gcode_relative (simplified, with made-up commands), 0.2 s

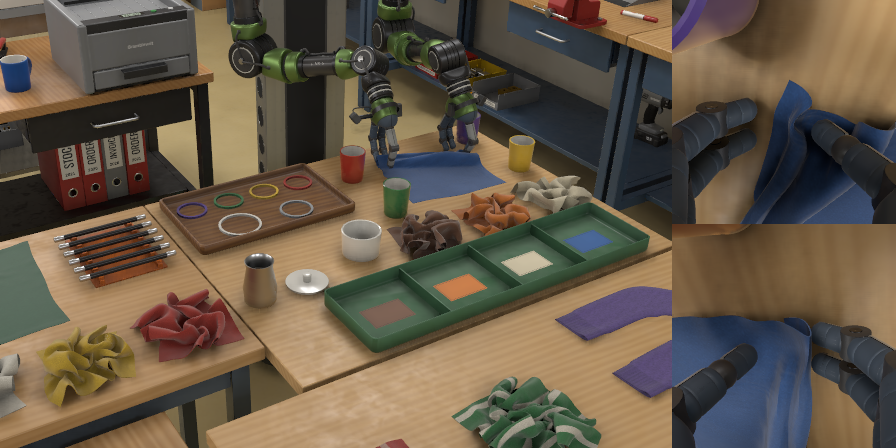R 467 43 26, 14 3 -99, -99 -4 -15, 36, tips 0 -27 145, 12 26 147, -12 26 146. L 453 243 18, -4 -1 -100, 95 30 -4, 37, tips 0 28 146, 12 -26 147, -12 -26 147. Base. Camera 2314 -736 1003, -81 29 -50, 32 95 1

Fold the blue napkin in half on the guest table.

T2 G91 G1 X-9.7 Y-2.1 Z0.5 A0.0 B0.0 C0.0 S36.3
